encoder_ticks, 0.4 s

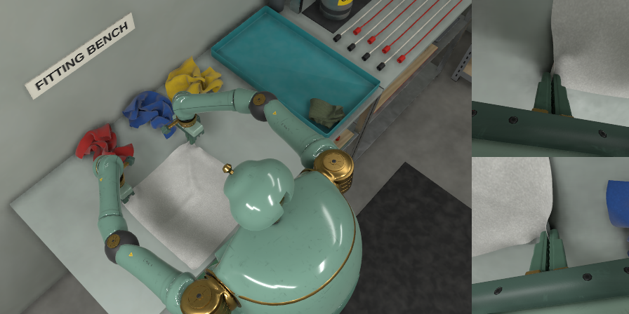R joints 93 17 -109 49 126 -84 -35, 637 -157 783, -7 1 -100, 100 -1 -7, 2. L joints 82 12 -80 47 105 -103 -23, 634 165 780, -7 0 -100, -100 0 7, 2. Torso joints 262. Base. Camera -127 427 2330, 34 -36 -87, -73 -69 1
3107,2238,807,2607,3482,1098,1655,2,2984,2182,1135,2583,3246,877,1785,2,262,0,0,2048

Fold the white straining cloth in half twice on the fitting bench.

3118,2264,787,2689,3402,1179,1683,28,2980,2223,1126,2672,3185,935,1815,28,262,0,0,2048
